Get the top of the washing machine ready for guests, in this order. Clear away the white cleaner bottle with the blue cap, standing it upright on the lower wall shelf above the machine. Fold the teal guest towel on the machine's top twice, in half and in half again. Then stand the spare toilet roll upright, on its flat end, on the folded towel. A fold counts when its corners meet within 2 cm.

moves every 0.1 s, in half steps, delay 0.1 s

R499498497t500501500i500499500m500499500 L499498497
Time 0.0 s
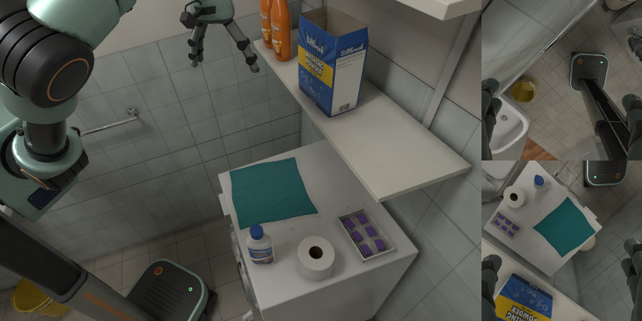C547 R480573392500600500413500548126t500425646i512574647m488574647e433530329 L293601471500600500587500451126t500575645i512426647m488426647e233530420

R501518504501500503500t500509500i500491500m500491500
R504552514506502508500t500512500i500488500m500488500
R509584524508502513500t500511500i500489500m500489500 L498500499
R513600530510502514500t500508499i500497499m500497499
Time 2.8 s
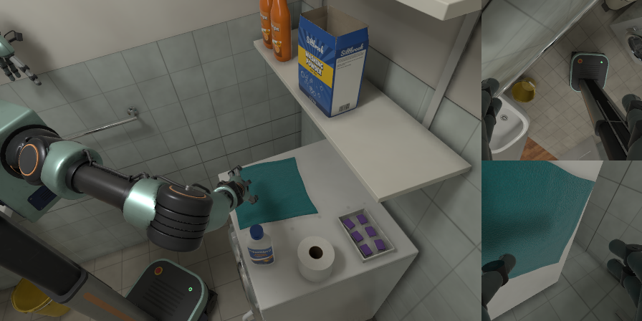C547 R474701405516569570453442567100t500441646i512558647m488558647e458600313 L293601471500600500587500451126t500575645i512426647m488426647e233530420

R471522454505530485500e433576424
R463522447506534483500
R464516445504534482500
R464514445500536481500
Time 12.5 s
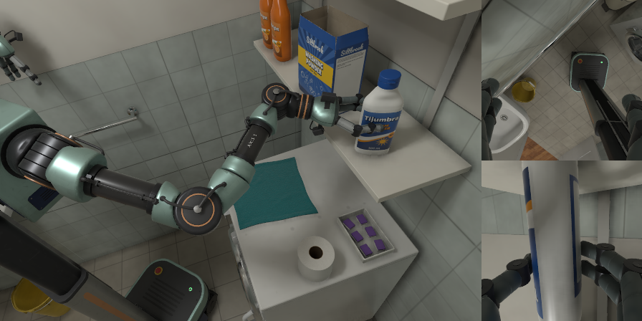C547 R562613376596518476524501597039t500468645i512524647m488524647e459621329 L293601471500600500587500451126t500575645i512426647m488426647e233530420

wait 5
R496498499t500516496i500488496m500488496
R496502499t500501500i500499500m500499500
Rt500499500i500501500m500501500
R496502499t500498500i500502500m500502500
Rt500497500i500504500m500504500
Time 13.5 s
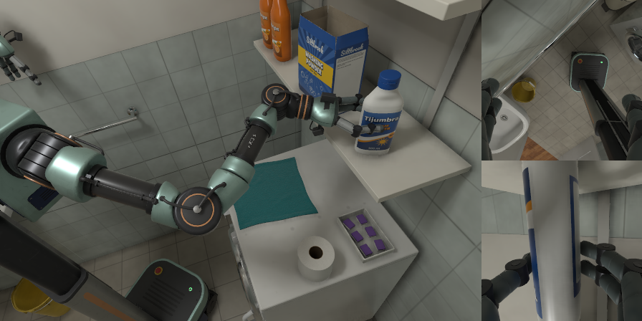C547 R562614376596517476524501597043t500466645i512525647m488525647e458621329 L293601471500600500587500451126t500575645i512426647m488426647e233530420

Rt500494500i500510500m500510500
Rt500484500i500518500m500518500
R496498499t500482500i500521500m500521500
Rt500489500
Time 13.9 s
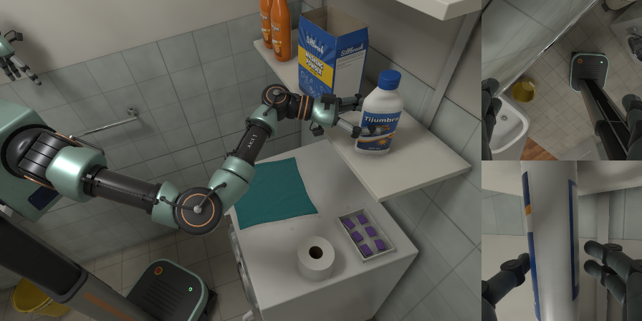C547 R562614377596518476524501597067t500455646i512538647m488539647e458622329 L293601471500600500587500451126t500575645i512426647m488426647e233530420

Rt500497500
hold
hold
hold
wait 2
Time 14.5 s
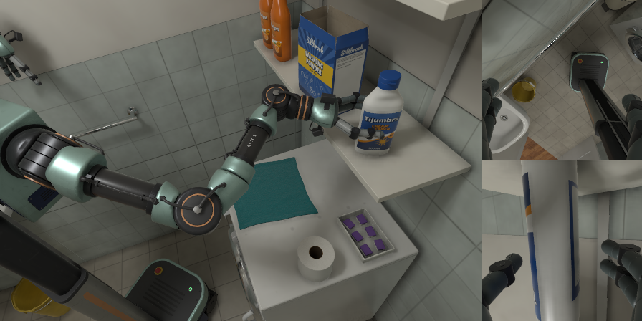C547 R562614377596517476524501597085t500448646i512550647m488550647e458622329 L293601471500600500587500451126t500575645i512426647m488426647e233530420

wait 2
R496496499
R482494502
R454488510
R427486515502500501500
R408490521502500505500
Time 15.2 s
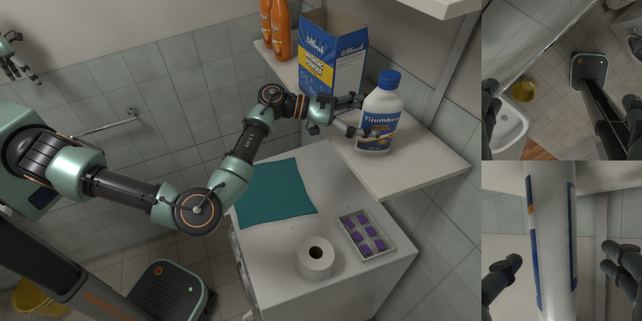C547 R558613378596517476524501597085t500448646i512550647m488550647e458620327 L293601471500600500587500451126t500575645i512426647m488426647e233530420

R400506525503500510500
R404530526507502517500
R413552527511502525500
R421566528512502532500
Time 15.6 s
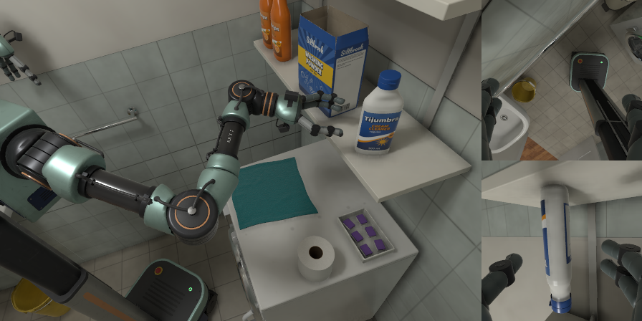C547 R539615383594524477524499597085t500448646i512550647m488550647e458618323 L293601471500600500587500451126t500575645i512426647m488426647e233530420

R428574526512502534500
R434578526512502534500
R440580528512502534500
R444582527512500534500
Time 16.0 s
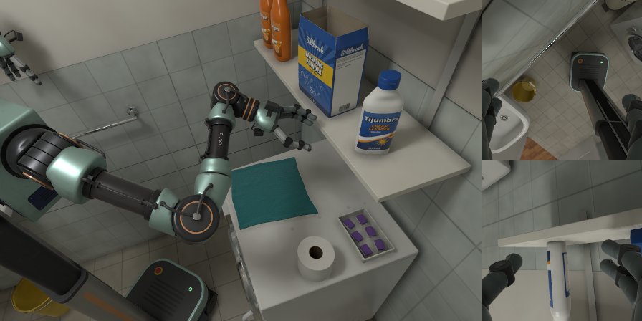C547 R522633390585549479526497597085t500448646i512550647m488550647e454631329 L293601471500600500587500451126t500575645i512426647m488426647e233530420

R446586528512500532500
R450588527511502531500
R454590531510504533500
R457588532510502533500
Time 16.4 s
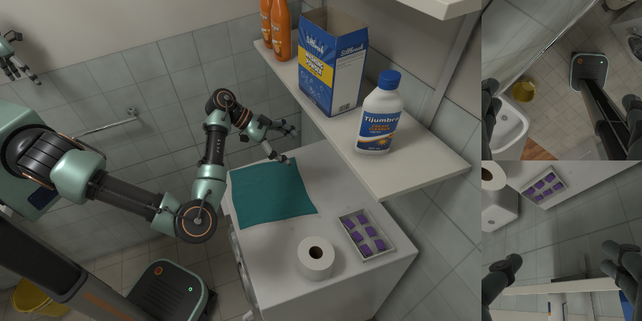C547 R512650395573566483527495596085t500448646i512550647m488550647e450639333 L293601471500600500587500451126t500575645i512426647m488426647e233530420

R457590532511502531500
R458590530509504530500
R458588530509504530500
R458588530509502529500
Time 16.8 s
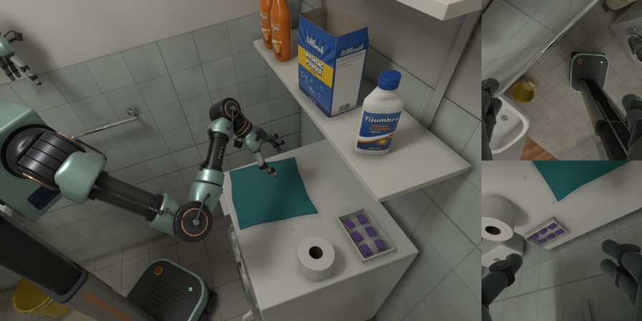C547 R503670402555582486531496595085t500448646i512550647m488550647e443648341 L293601471500600500587500451126t500575645i512426647m488426647e233530420

R458590530509504529500
R458590530509504529500
R457590532509504529500
R457590532509504529500
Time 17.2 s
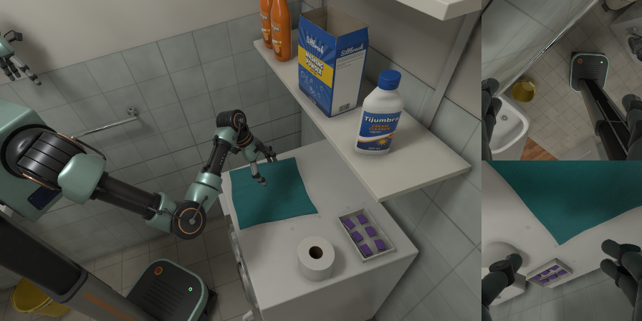C547 R494689409536593490534497594085t500448646i512550647m488550647e437655347 L293601471500600500587500451126t500575645i512426647m488426647e233530420

R457588532509506529500
R458588530509506529500
R459588528508506526500
R459590526509506524500
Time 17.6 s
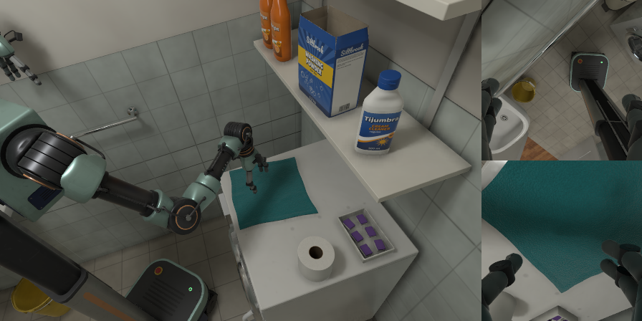C547 R485709416516599495538499592085t500448646i512550647m488550647e432659353 L293601471500600500587500451126t500575645i512426647m488426647e233530420

R467582523508504520500
R476570515506502513500
R485550507504502508500
R491522501
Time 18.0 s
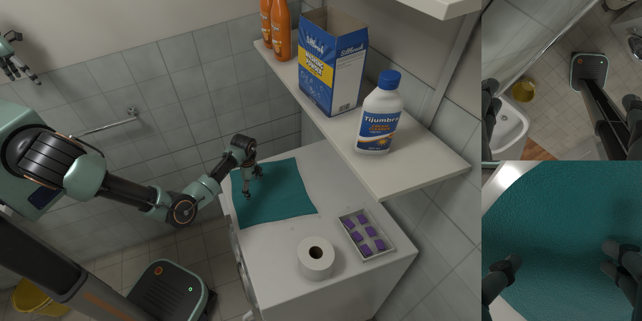C547 R478727421501600499541500591085t500448646i512550647m488550647e428661359 L293601471500600500587500451126t500575645i512426647m488426647e233530420

hold
hold
hold
hold
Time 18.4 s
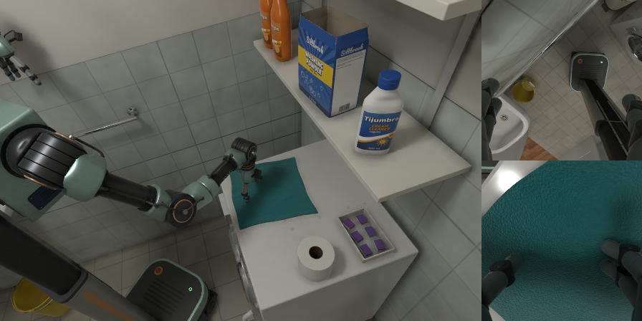C547 R477730422500600500542500591085t500448646i512550647m488550647e427661360 L293601471500600500587500451126t500575645i512426647m488426647e233530420

hold
R501496498
hold
hold
R499498497
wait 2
R499500497
R499504497
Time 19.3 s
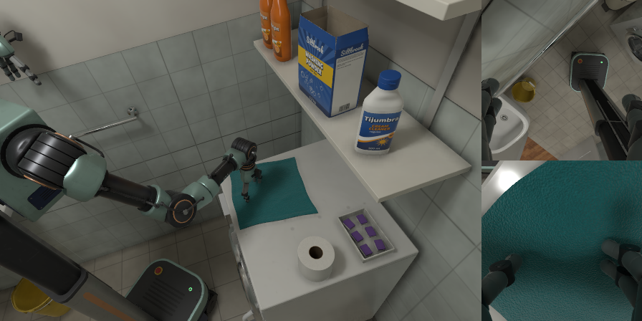C547 R477729421500600500542500591085t500448646i512550647m488550647e427661360 L293601471500600500587500451126t500575645i512426647m488426647e233530420

R499508497
R501508498
R501508498
R501510498
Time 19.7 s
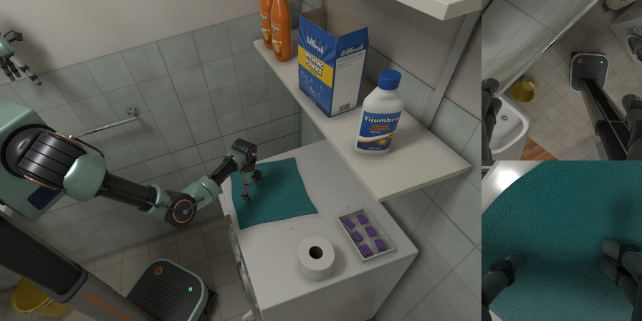C547 R477731421500600500542500591085t500448646i512550647m488550647e427661360 L293601471500600500587500451126t500575645i512426647m488426647e233530420

R499510497
R498508499
R499510497
R499510497
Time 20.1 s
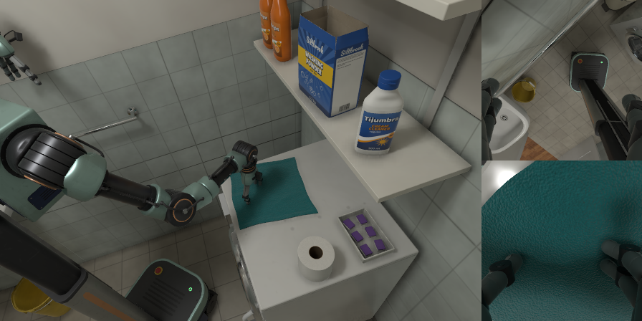C547 R477733421500600500542500591085t500448646i512550647m488550647e427661361 L293601471500600500587500451126t500575645i512426647m488426647e233530420

R499498497
hold
hold
hold
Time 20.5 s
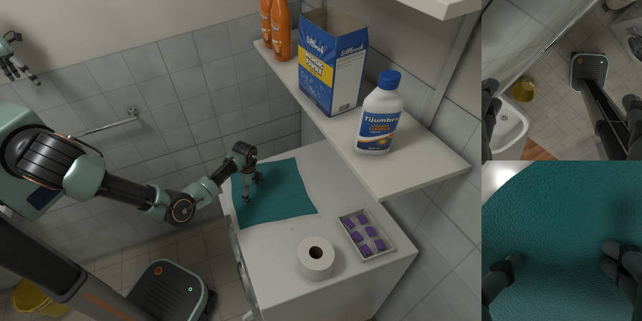C547 R477733421500600500542500591085t500448646i512550647m488550647e427661361 L292601471500600500587500451126t500575645i512426647m488426647e233530420

hold
hold
R496498486
R495500473
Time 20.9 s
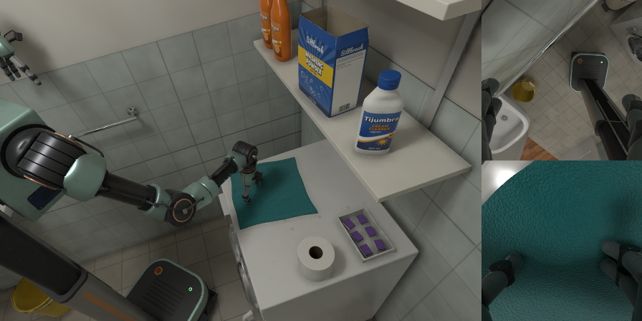C547 R477733421500600500542500591085t500448646i512550647m488550647e427661361 L293601471500600500587500451126t500575645i512426647m488426647e233530420

R495500460
R493500451
R493500447
R493500447i500500499
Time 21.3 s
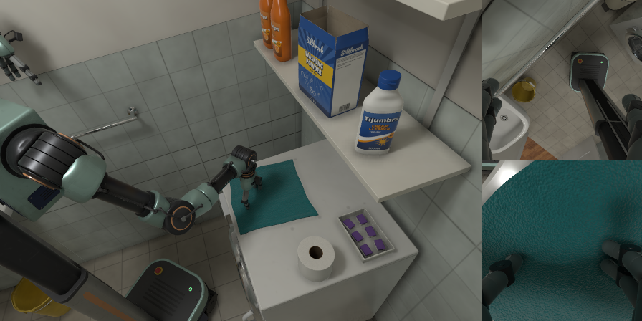C547 R476733413500600500542500591085t500448646i512551647m488551647e427662350 L293601471500600500587500451126t500575645i512426647m488426647e233530420

R492500449m500500499
R492500451
R493500451m500499500
R493500451500502500500i500500501m500499500
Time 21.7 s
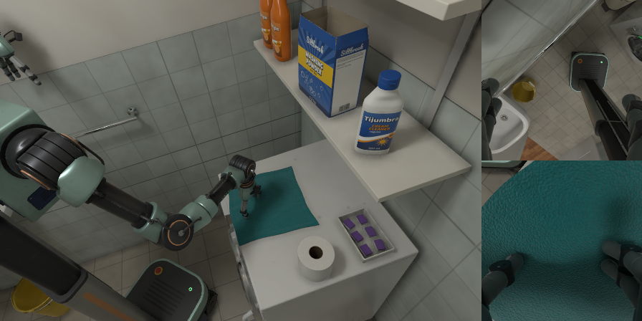C547 R474733403500600500542500591085t500449646i512551646m488551646e428661338 L293601471500600500587500451126t500575645i512426647m488426647e233530420

R493500458
R495500466t500499500
R498500480
Ri500499500m500499501
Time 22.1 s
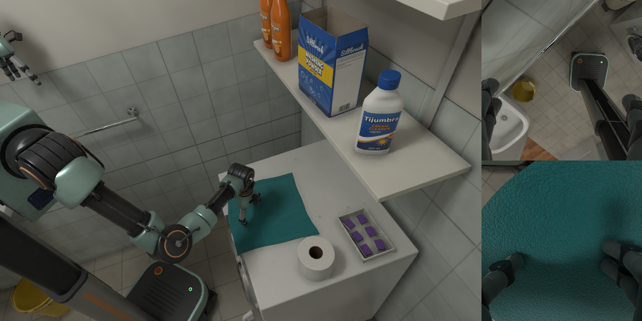C547 R473734395500600500543500591085t500449646i512551647m488551646e428658331 L293601471500600500587500451126t500575645i512426647m488426647e233530420

R499500497
hold
R497496497t500504500i500496500m500495500
R491474489503500497500t500510500i500489500m500489500
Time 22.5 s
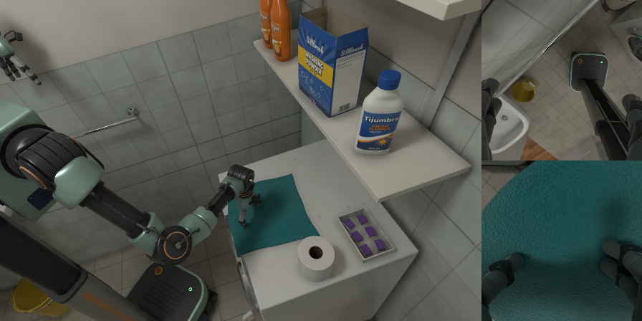C547 R473733395500600500543500590085t500448646i512551647m488551647e428658331 L293601471500600500587500451126t500575645i512426647m488426647e233530420

R482452479509500492500t500510500i500492500m500492500
R463456466517500487500t500520498i500485499m500486499
R445476458522500484500t500527494i500480497m500480497
R437494455525500488500t500496500i500499500m500499500
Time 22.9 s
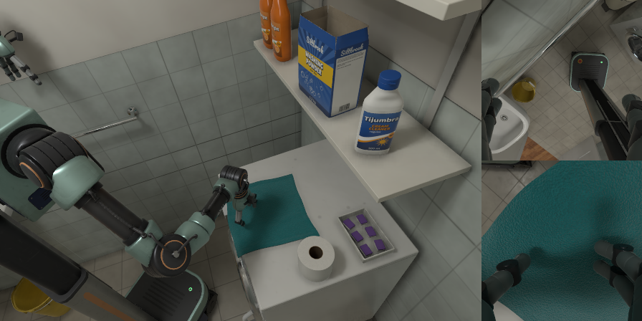C547 R468726390507599508542489590055t500465645i512538646m488537646e430648312 L293601471500600500587500451126t500575645i512426647m488426647e233530420

R443502457527498490500t500490502i500505501m500505501
R453510459529498491500t500485502i500510501m500510501
R467516461528496493500
R478522461528496493500t500498500i500502500
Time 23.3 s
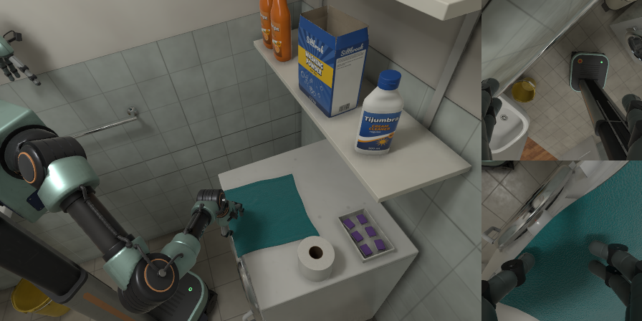C547 R457727381515595527540469586061t500460645i512539646m488538646e431633296 L292601471500600500587500451126t500575645i512426647m488426647e233530420

R488522462528496493500m500501500
R491522457530494493500
R497518459530494493500
R500516456530494493500
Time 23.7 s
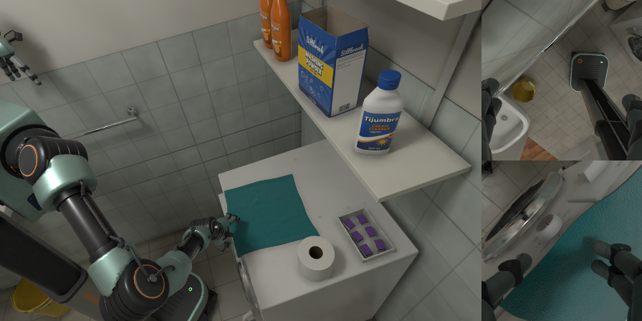C547 R455732373518587546535450580064t500459645i512540646m488540646e429626290 L293601471500600500587500451126t500575645i512426647m488426647e233530420

R501512454530494493500
R500510451528496493500
R503506454526500492500
R504504451525504488500
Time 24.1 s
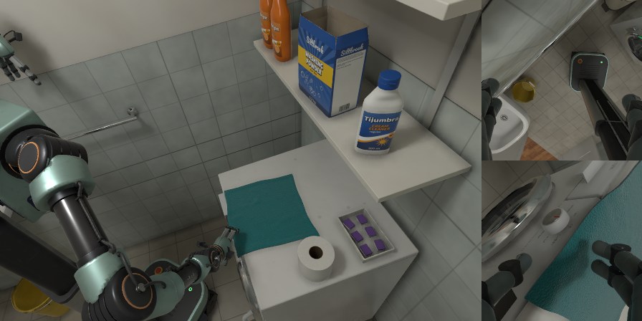C547 R455734365519576562530435570064t500459645i512540646m488540646e425625287 L293601471500600500587500451126t500575645i512426647m488426647e233530420

R504508440527506484500
R499512436525510483500
R496512444520512484500
R497508461515510488500
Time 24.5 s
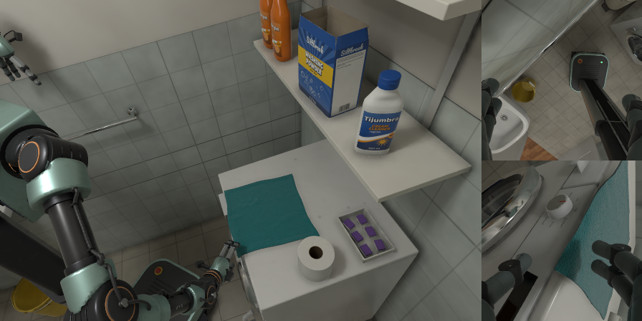C547 R457736354529561573525421556064t500459645i512540646m488540646e415629284 L293601471500600500587500451126t500575645i512426647m488426647e233530420

hold
hold
hold
hold
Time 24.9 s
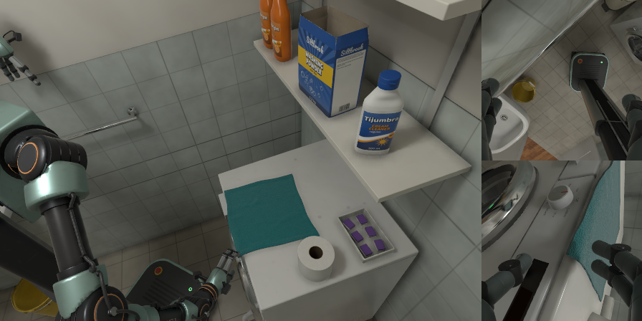C547 R456737349535555576523416549064t500459645i512540646m488540646e409633284 L292601471500600500587500451126t500575645i512426647m488426647e233530420

hold
R498498499501500498500
hold
hold
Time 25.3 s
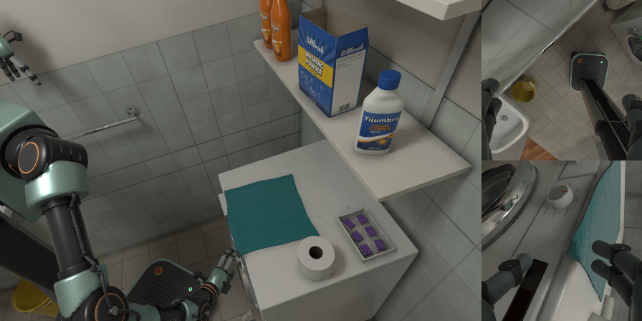C547 R456737349536554576523416549064t500459645i512540646m488540646e409633284 L293601471500600500587500451126t500575645i512426647m488426647e233530420

R499500502
hold
R500500500
R502498501t500503500i500497500m500497500
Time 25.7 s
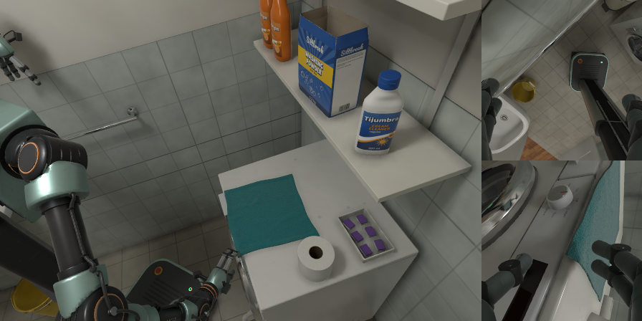C547 R456737349536554576523416549064t500459645i512540646m488540646e409633284 L293601471500600500587500451126t500575645i512426647m488426647e233530420

R511496517499496502500t500505500i500495500m500495500
R521494537499492502500t500505500i500495500
R525492544500492500500t500505500i500495500m500495500
R524492542t500505500i500495500m500495500
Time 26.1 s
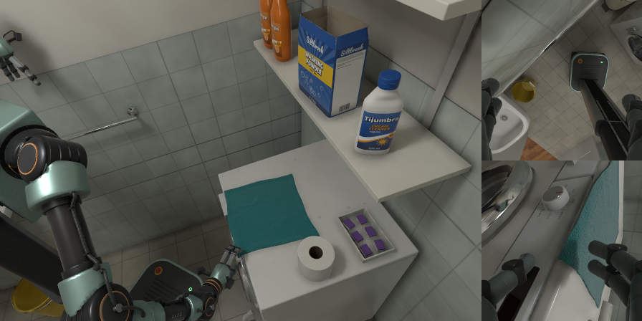C547 R459736354533555577522416550055t500463645i512536646m488536646e412633285 L292601471500600500587500451126t500575645i512426647m488426647e233530420

R516494529t500505500i500495500m500495500
R509496516t500505500i500495500m500495500
R502496505t500505500i500495500m500495500
R498496499t500505500i500495500m500495500
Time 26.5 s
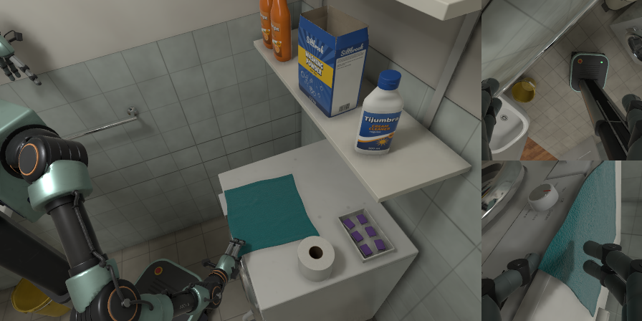C547 R462735359532555577521416550044t500469645i512530647m488530647e414635287 L293601471500600500587500451126t500575645i512426647m488426647e233530420

R497496497t500505500i500495500m500495500
R497496497t500505500i500495500m500495500
R496496499t500505500i500495500m500495500
R496496499t500505500i500495500m500495500
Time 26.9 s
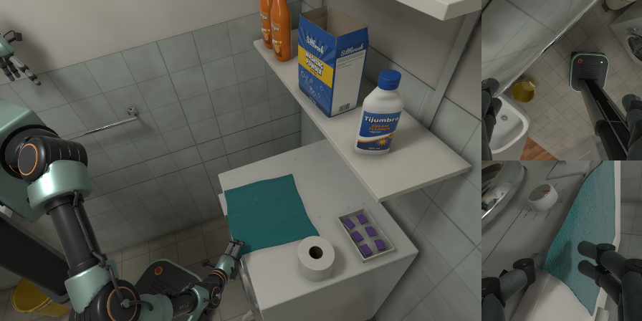C547 R462735359532555577521416551032t500475645i512524647m488524646e415634287 L293601471500600500587500451126t500575645i512426647m488426647e233530420

R496494499t500505500i500495500m500495500
Rt500505500i500495500m500495500
R499496497t500505500i500495500m500495500
R499496497t500505500i500495500m500495500
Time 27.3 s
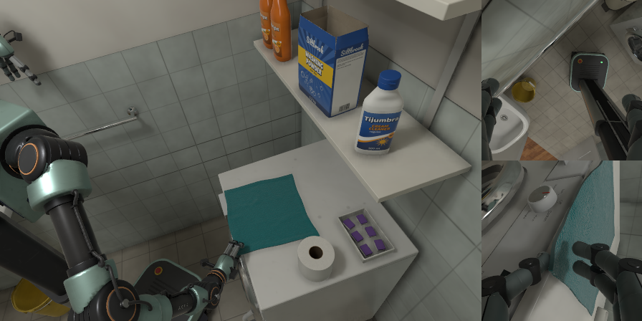C547 R461734358532555577521416550019t500482645i512518647m488518646e415633286 L293601471500600500587500451126t500575645i512426647m488426647e233530420

Rt500505500i500495500m500495500
R496496499t500505500i500495500m500495500
Rt500505500i500495500m500495500
Rt500505500i500495500m500495500
